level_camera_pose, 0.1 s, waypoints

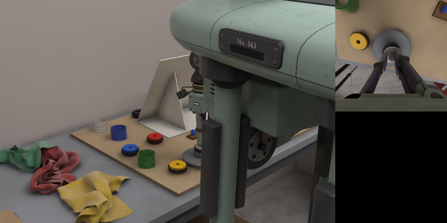R 98 525 1179, 1 100 0, 54 -1 84, 19. Base. Camera 613, -1 35 94, 100 2 0
R524631545501600500554499584019 B500500500

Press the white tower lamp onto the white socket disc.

R524629545501600500554500584066
